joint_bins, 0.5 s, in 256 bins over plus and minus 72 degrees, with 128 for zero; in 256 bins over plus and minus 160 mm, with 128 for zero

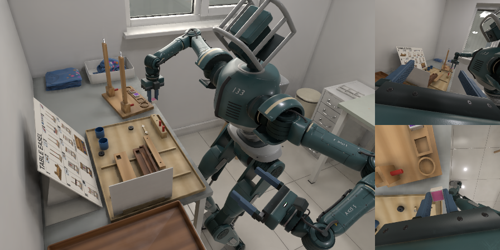R joints 73 105 -82 130 -92 81 -75, 268 -426 93, 0 0 -100, -99 -17 0, 29. L joints 88 114 -99 108 8 78 -103, 301 380 303, 34 -93 14, -94 -35 0, 110. Torso joints 354. Base. Camera 705 732 876, -39 -69 -61, -89 45 6

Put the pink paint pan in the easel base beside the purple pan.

133 125 120 98 130 125 100 54 128 128 127 128 128 128 127 255 130 128 128 128
